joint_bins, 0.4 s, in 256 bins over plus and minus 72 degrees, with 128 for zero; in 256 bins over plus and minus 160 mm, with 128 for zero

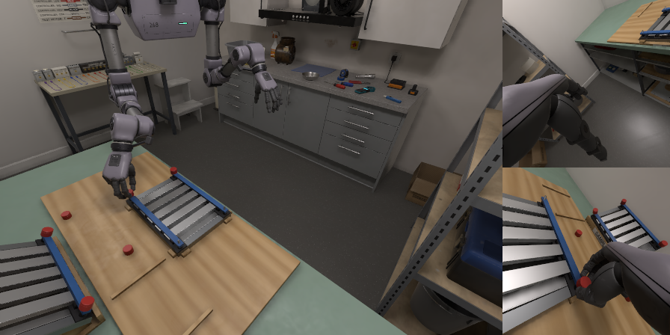R joints 4 4 88 -20 -62 42, 500 -360 70, 1 -1 -100, 80 -59 1, 21, tips 17 30 124, 22 65 125, 5 66 126, -12 43 56, -28 40 51. L joints -5 -4 131 -3 -89 -2, 410 261 214, 0 0 -100, -100 0 0, 96, tips 15 12 123, 26 -105 124, 5 -106 125, -16 -106 122, -40 -102 103. Torso joints 655. Base. Camera 1237 -365 634, -66 45 -60, 55 83 2

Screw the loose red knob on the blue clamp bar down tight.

127 132 136 134 121 122 111 127 118 128 129 139 128 128 137 127 128 126 133 129 126 132 128 128 128 128 128 128 255 128 128 128 128 128 128 128 128 128 128 128 128 128 128 128 128 128 128 128
